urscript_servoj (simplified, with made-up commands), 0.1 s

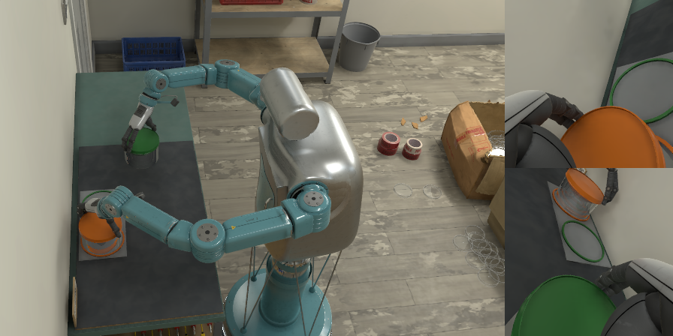R joints 60 68 -44 99 91 -65 -23, 519 -341 95, 0 0 -100, 71 71 0, 96, tips 15 -26 116, 22 115 119, 4 114 121. L joints 92 14 -82 56 84 -53 -4, 664 30 89, 0 -2 -100, -71 71 -2, 96, tips 16 25 117, 21 -116 119, 4 -115 120. Torso joints 268. Base. Camera 567 1257 1515, -20 -69 -69, -98 19 10
right: servoj([1.0389, 1.1814, -0.7713, 1.7201, 1.5885, -1.1426, -0.3985])
right: rq_move(0)
right: set_thumb([0.015, -0.026, 0.116])
right: set_index([0.022, 0.115, 0.119])
right: set_middle([0.004, 0.114, 0.121])
left: servoj([1.6006, 0.2410, -1.4321, 0.9856, 1.4583, -0.9269, -0.0617])
left: rq_move(0)
left: set_thumb([0.016, 0.025, 0.117])
left: set_index([0.021, -0.116, 0.119])
left: set_middle([0.004, -0.115, 0.120])
set_torso([0.268])
set_base([0.000, 0.000, 0.0000])

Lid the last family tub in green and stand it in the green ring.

right: servoj([1.0239, 1.1791, -0.7749, 1.7161, 1.5826, -1.1264, -0.4056])
right: set_thumb([0.014, -0.009, 0.123])
right: set_index([0.020, 0.097, 0.125])
right: set_middle([0.005, 0.104, 0.123])
left: servoj([1.5995, 0.2388, -1.4320, 0.9824, 1.4583, -0.9264, -0.0632])
left: set_thumb([0.016, 0.008, 0.123])
left: set_index([0.019, -0.094, 0.126])
left: set_middle([0.006, -0.105, 0.122])
set_base([0.000, 0.000, -0.0001])
